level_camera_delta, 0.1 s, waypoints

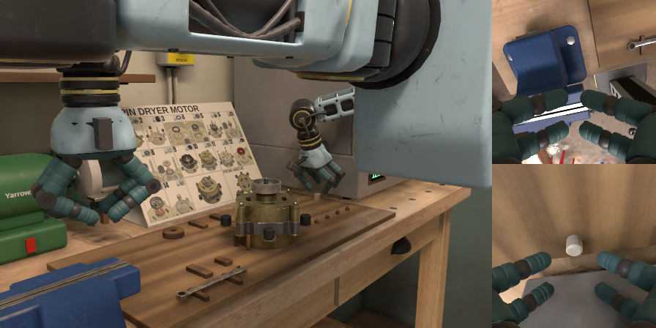R 206 281 1151, 29 93 22, -60 0 80, 41, tips 19 -28 113, 19 29 114, -19 29 114, -19 -29 114. L -164 155 470, 0 100 0, 84 0 54, 10, tips 19 13 109, 19 -13 109, -19 -13 109, -19 13 109. Base. Camera 318, 0 18 98, 100 0 0

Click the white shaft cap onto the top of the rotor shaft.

R499505501499501500485t500510496i500492495m500491495r500508495 L500500500500499499501t500500500i500500500m500501499r500499500 B500500500
